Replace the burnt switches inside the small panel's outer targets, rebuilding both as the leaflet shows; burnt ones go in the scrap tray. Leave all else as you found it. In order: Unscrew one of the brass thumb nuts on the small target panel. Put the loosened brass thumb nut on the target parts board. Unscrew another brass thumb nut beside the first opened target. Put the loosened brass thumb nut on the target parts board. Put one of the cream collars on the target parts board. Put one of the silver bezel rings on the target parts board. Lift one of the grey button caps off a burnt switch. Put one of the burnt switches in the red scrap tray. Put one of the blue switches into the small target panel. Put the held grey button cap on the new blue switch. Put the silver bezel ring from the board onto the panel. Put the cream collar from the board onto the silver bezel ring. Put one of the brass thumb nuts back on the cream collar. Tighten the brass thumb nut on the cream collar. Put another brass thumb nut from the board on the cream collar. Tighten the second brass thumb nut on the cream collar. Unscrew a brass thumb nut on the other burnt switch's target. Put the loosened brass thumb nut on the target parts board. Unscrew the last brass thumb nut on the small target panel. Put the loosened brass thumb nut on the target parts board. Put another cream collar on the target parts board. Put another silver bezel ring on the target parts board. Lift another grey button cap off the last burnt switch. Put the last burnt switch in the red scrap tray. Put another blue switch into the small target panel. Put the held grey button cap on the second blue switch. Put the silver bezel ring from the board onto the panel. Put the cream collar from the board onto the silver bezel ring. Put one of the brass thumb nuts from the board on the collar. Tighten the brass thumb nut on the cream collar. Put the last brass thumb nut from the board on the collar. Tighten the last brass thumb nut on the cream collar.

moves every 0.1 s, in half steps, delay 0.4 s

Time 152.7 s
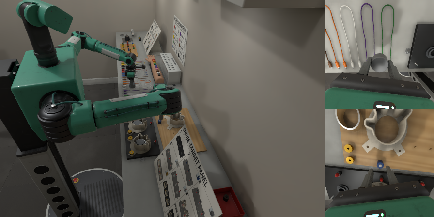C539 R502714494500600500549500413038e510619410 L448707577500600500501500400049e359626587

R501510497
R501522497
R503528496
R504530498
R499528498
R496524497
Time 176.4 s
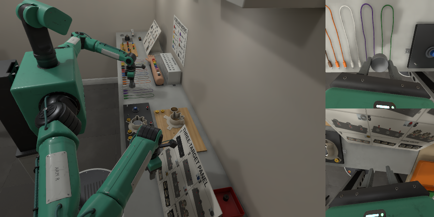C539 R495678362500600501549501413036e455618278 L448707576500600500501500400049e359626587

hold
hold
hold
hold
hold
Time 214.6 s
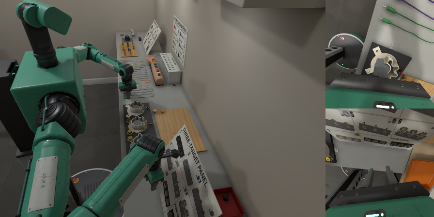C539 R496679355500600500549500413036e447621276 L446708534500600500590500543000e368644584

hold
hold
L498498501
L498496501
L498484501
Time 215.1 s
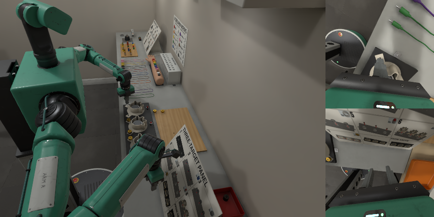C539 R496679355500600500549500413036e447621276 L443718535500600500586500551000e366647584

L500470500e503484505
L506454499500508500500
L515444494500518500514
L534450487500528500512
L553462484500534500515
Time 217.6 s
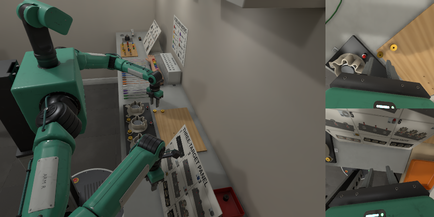C539 R497679355500600500549500413036e447621276 L494714521500600500575500434038e414657571

hold
hold
L498502501
L498508501
L496514502
L495516503
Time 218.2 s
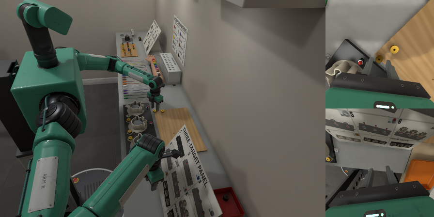C539 R496679355500600500549500413036e447621276 L494720521500600500573500431038e415659570

L496516502
L498514501e502500499
L498512501
L498508501
L496504502
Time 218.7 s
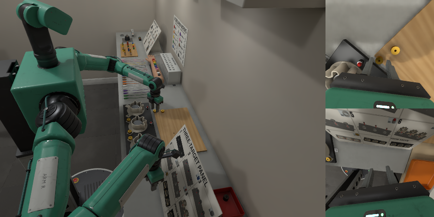C539 R496679355500600500549500413036e447621276 L494722521500600500573500431038e414660569

hold
hold
hold
L498500501499500498462
hold
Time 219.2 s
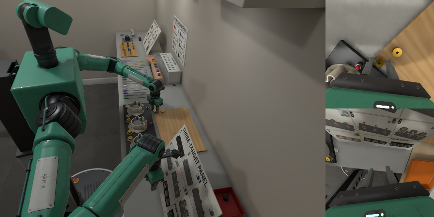C539 R496679355500600500549500413036e447621276 L494726522500600500573500431038e414660569

L497498499500500500500
hold
hold
hold
L498498501
hold
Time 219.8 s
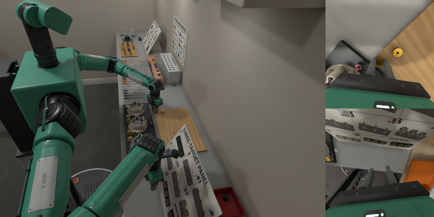C539 R496679355500600500549500413036e447621276 L493726522500600500573500431022e414660569

hold
L499490503
L499480503
L499476503
L496478502
L496486502
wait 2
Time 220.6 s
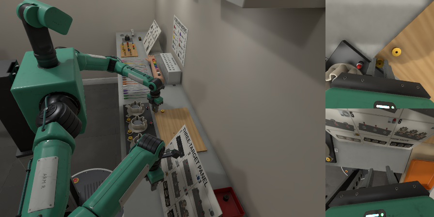C539 R496679355500600500549500413036e447621276 L494723522500600500573500431022e414660569

L498486501
L498470501500498500500
L495454503500492500500
L491446505500484500500
L474450507500474500500
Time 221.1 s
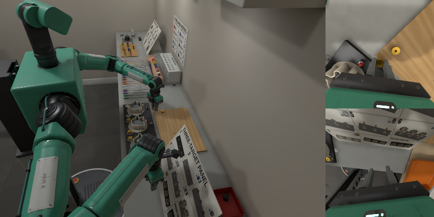C539 R496679355500600500549500413036e447621276 L494720522500600500573500431022e414658570

L455462508500468500500
L446478513500466500500e458488524
L443492516500466500500
L445498515500466500500
L447498514498466501500
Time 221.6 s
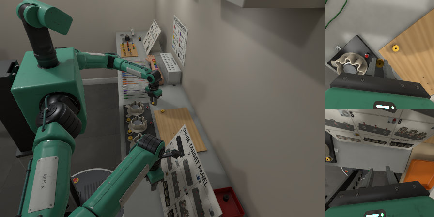C539 R497679355500600500549500413036e447621276 L490709523500600500582500443022e412655572

L450498512498466501500
L454498511500466500500
L454498511500466500500
L452498512500466500500
L451500510500466500500
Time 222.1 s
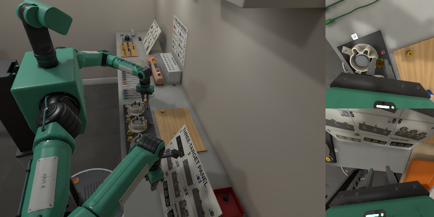C539 R496679355500600500549500413036e447621276 L476707527500600500596500472022e399653578

L451500510500466500500
L449500511500466500500
L449498511500466500500
L447498512501464502500
L446500513501466502500
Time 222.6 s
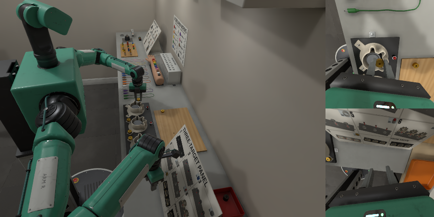C539 R496679355500600500549500413036e447621276 L463707530500600500600500503022e387652581

L444508513500466500500
L446520513498466501500
L462534509498474501500
L480546506500482500500e484498499
L493544504502490499500
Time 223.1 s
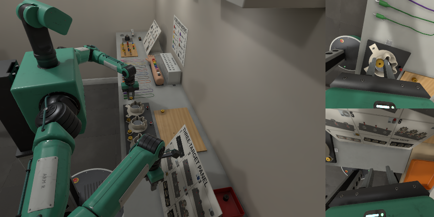C539 R496679355500600500549500413036e447621276 L450708533500600501594500535022e374648584

L498532501
L497518499
hold
hold
hold
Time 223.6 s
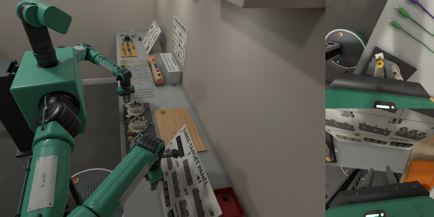C539 R496679355500600500549500413036e447620276 L443718535500600500586500552022e366645584

L500498500
L500500500
hold
L499500498
L499500498
hold
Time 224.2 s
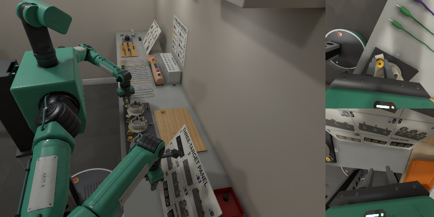C539 R496679355500600500549500413036e447621276 L443719535500600500586500551022e366646584

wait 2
L497500499
L497502499
L497504499
L497506499
hold
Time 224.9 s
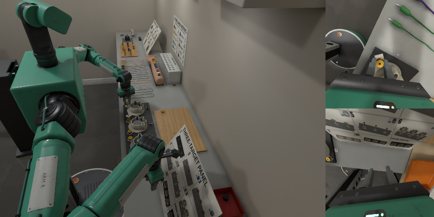C539 R496679355500600500549500413036e447621276 L443720534500600500586500551022e367647583

L497502499
hold
hold
L499502498
L499504498
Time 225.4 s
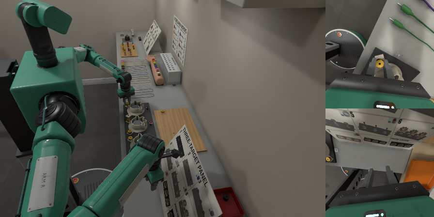C539 R496679355500600500549500413036e447621276 L443721534500600500586500551022e367647583

L499508498
L499510498
L501510497
L500504496
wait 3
L501500497
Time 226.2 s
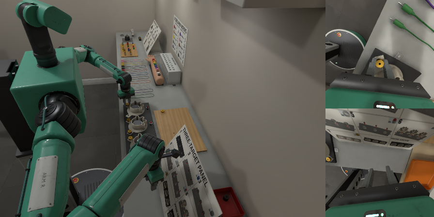C539 R496679355500600500549500413036e447621276 L443723534499600501586500551022e367648583

L501502497
hold
L501504497
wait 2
L501504497497530499500
L499504498497562499500
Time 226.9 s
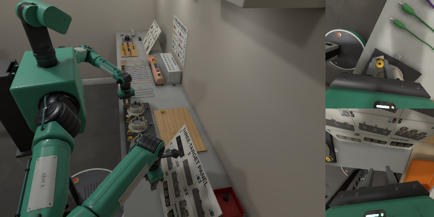C539 R496679355500600500549500413036e447620276 L443723534499600501586500551022e367648583

L499504498499576498500
L499502498499576498500
L498502496497576499500
L498502496498576501500
L498502496498576501500
L498502496498576501500e507490505
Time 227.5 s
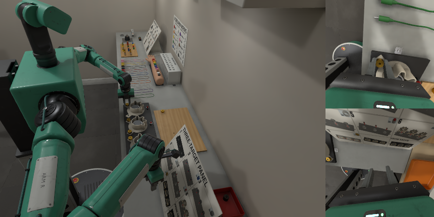C539 R496679355500600500549500413036e447620276 L443723534500600501600500504022e367647583

L496502497498578501500
L497502499498576501500
L497502499498576501500
L496502500500576500500
L496502500500576500500
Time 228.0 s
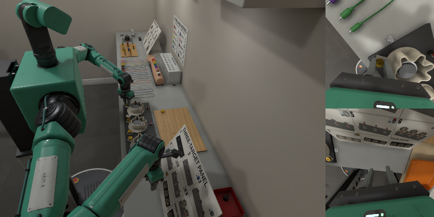C539 R496679355500600500549500413036e447621276 L443723534500600500583500445022e368645584

L497502499498576501500
L496500500500576500500
L496500500500576500500
L496502500500576500500e508490503
L497502499500576500500
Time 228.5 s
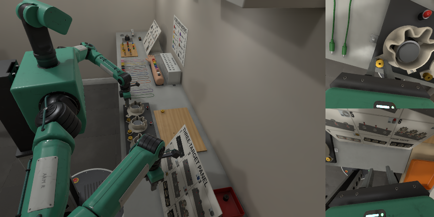C539 R496679355500600500549500413036e447621276 L443723534500600500528500404022e368644585

L497502499501576502500
L497502499500572500500
L497502499500546500500
hold
hold
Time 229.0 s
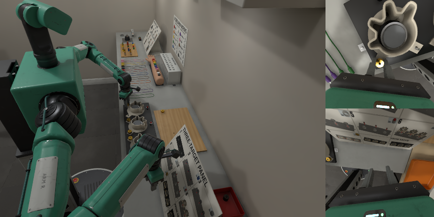C539 R496679355500600500549500413036e447621276 L443723534500600500454500411022e370642585

L498502501500546500500
L496502502500590500500
L496502502500606500500
L496502502501608502500
L496500502500608500500e508488503
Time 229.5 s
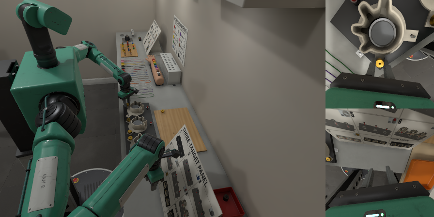C539 R496679355500600500549500413036e447621276 L443723534500600500434500425022e370641585

L496500502500608500500e508488503
L496500502500608500500e508490503
L496500502500610500500
L496500502502608499500
L496502502500608500500
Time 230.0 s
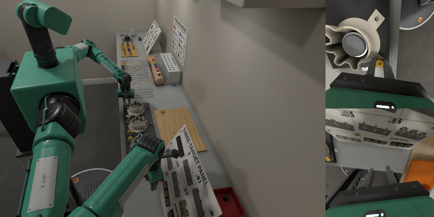C539 R496679355500600500549500413036e447621276 L443723534500600500401500512022e371639586

L496502502500608500500
L496502502500610500500
L496500502500608500500
L496500502500600500500e507488501
L497500504500564500500
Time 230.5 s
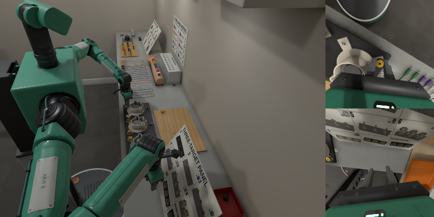C539 R496679355500600500549500413036e447621276 L443723534500600500457500590022e372637586

hold
hold
L497500504500500500500
hold
hold
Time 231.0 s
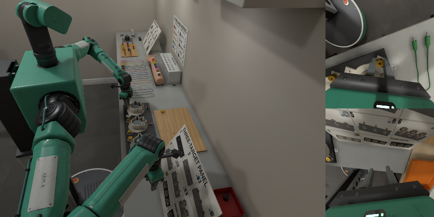C539 R496679355500600500549500413036e447620276 L443723534500600500534500594022e373635587

L496496502
L496490502
hold
hold
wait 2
L496492502
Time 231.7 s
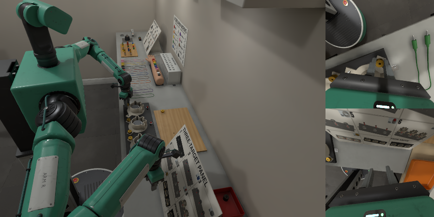C539 R497679355500600500549500413036e447620276 L443723534500600500534500594022e373635587

L496496502500498500514
L496496502500498500510
hold
hold
hold
hold
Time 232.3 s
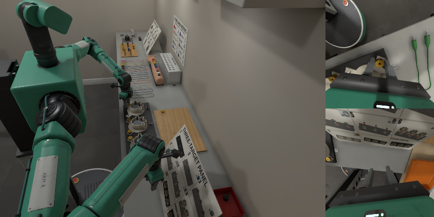C539 R496679355500600500549500413036e447620276 L443723534500600500534500594036e373635587

hold
hold
L499498498500456500500
L499500498500412500500
L498500501500394500500
L498500501500394500500
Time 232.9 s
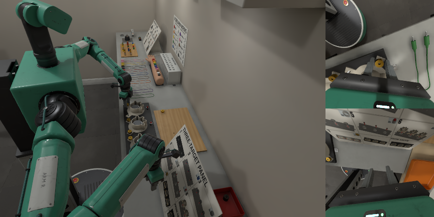C539 R496679355500600500549500413036e447620276 L443723535500600500534500594032e373635587

L498500501502392499500
L499500498502390499500e502506499
L499498498500392500500e503504501
L499498498500392500500
L498498501500394500500
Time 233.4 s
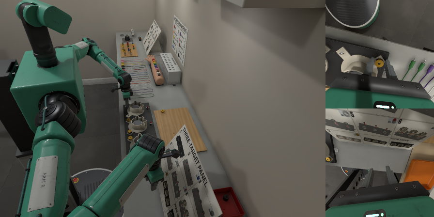C539 R496679355500600500549500413036e447620276 L443723535500600500464500593032e372637586

L498498501500394500500
L496498502500392500500
L498498501500390500500
L500498500500392500500
L499500498500394500500e499504498
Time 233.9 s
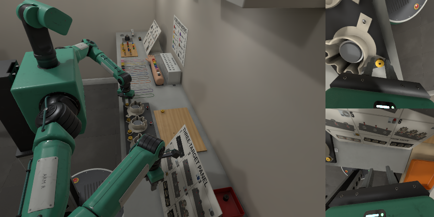C539 R496679355500600500549500413036e447621276 L443723534500600500402500520032e371639586

L497500499500392500500e499502498
L497498499500392500500e497506499
L497498499500392500500e497510499
L497498499500392500500e496510497
L498500501500392500500e496508497
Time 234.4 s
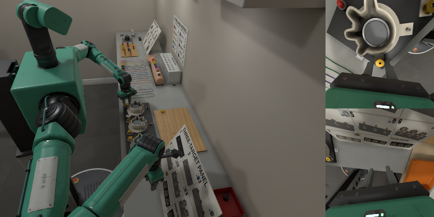C539 R496679355500600500549500413036e447621276 L443723534500600500430500428032e370641585

L498500501500392500500
L499500498500390500500
L499500498500392500500
L497500499500394500500
L498498501502394499500
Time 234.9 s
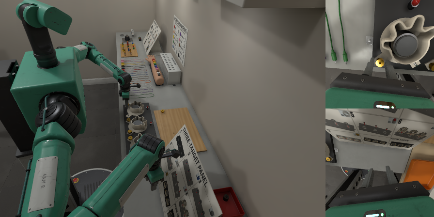C539 R496679355500600500549500413036e447621276 L443723534500600500522500403032e369643585

L500498500502392499500e497506499
L499500498499392498500e499506498
L500500500499392498500e496508497
L497498499500398500500e495510496
L497498499500436500500
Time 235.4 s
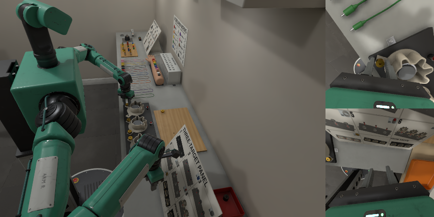C539 R496679355500600500549500413036e447621276 L443723535500600500594500466032e367646584

L497500499500476500500
hold
hold
L500498500500502500468
hold
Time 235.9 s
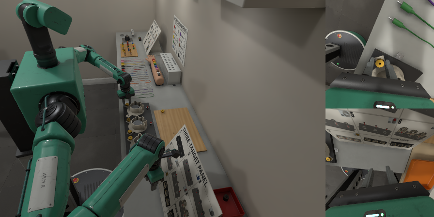C539 R496679355500600500549500413036e447621276 L443723534500600500586500552032e366648583

hold
L497498499
hold
hold
L497498499500544500500
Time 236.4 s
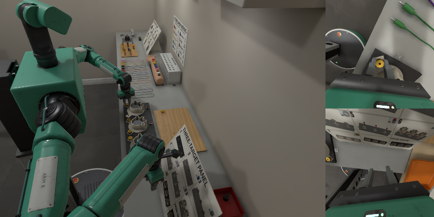C539 R496679355500600500549500413036e447621276 L443723534500600500586500552023e367648583

L497498499500588500500
L498498501500608500500
L498498501500608500500
L498498501500608500500
L498498501500606500500e507486505
L499498503500608500500e507484505
L499498503500608500500e506488503
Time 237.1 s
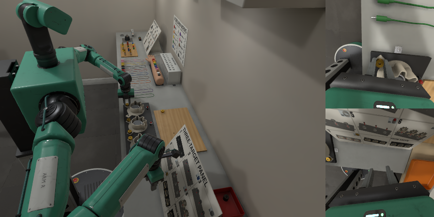C539 R496679355500600500549500413036e447621276 L443723534500600500600500492022e367646584

L499498503500610500500e506492503
L498498501500608500500e506492503
L498498501500608500500
L498498501500608500500
L498498501500608500500
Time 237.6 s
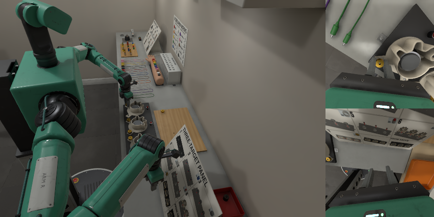C539 R496679355500600500549500413036e447621276 L443723534500600500556500417022e369644584

L498498501500606500500
L498498501500606500500
L498498501500608500500
L497498499500610500500e509486504
L497498499500608500500
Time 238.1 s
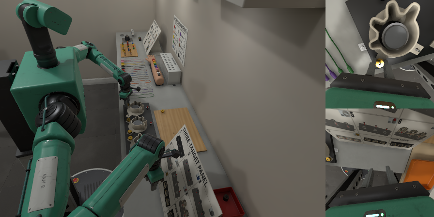C539 R496679355500600500549500413036e447621276 L443723534500600500460500408022e370642585

L498496501500608500500
L498496501500608500500
L498496501500608500500
L496496502500608500500
L496496502500608500500
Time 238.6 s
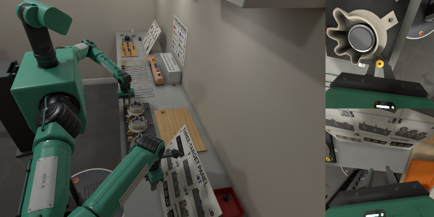C539 R496679355500600500549500413036e447621276 L443723534500600500401500483022e371639586

L496496502500608500500
L498496501500606500500e510488502
L498496501500608500500e511486503
L498498501500608500500
L498498501500602500500
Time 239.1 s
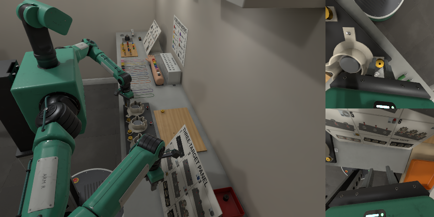C539 R496679355500600500549500413036e447621276 L443723534500600500433500574022e372638586

L498498501500564500500
L498498501500524500500
hold
hold
L498498501500500500514
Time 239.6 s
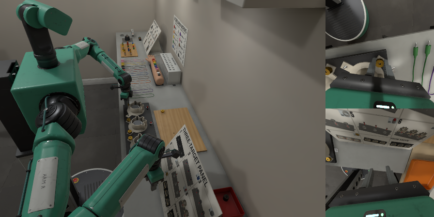C539 R496679355500600500549500413036e447622276 L443723534500600500524500597022e373636587

L498498501500500500510
hold
hold
hold
hold
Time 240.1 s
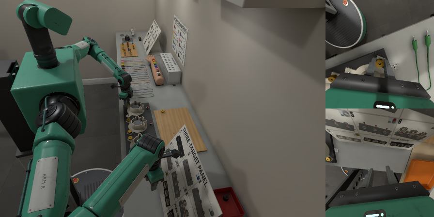C539 R496679355500600500549500413036e447621276 L443723535500600500534500594036e374635587

hold
L497498499500456500500
L497498499500410500500
L497500499500392500500
L499500498502394499500
L499500498502394499500e502504499
L499500498500392500500
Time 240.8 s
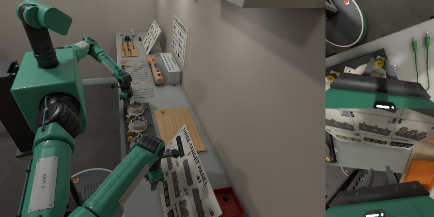C539 R496679355500600500549500413036e447621276 L443723534500600500523500597032e373636587

L500498500500392500500
L498498501500392500500
L497498499500392500500
L497498499500392500500
L498498501500390500500
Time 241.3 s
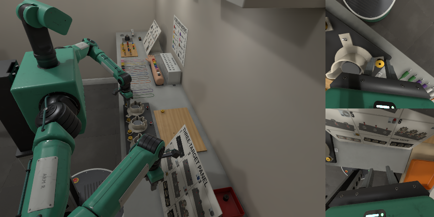C539 R496679355500600500549500413036e447621276 L443723534500600500431500572032e372637586

L498500501500392500500
L498500501500392500500e499504498
L497498499500392500500e500502500
L497498499500392500500
L497498499500392500500
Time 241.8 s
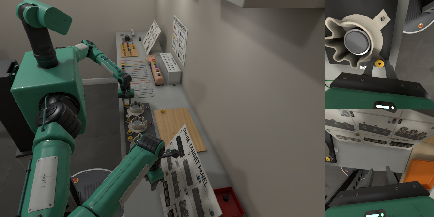C539 R496679355500600500549500413036e447621276 L443723534500600500402500480032e371640586

L497500499500392500500
L497500499500392500500
L498500501500392500500
L498498501500392500500
L498498501500392500500e499504498
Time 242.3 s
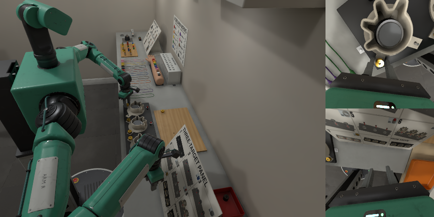C539 R496679355500600500549500413036e447621276 L443723534500600500464500407032e369642585

L500498500500392500500e501504497
L500498500500392500500e498508496
L497500499500392500500e496510497
L497500499500394500500
L500498500500392500500
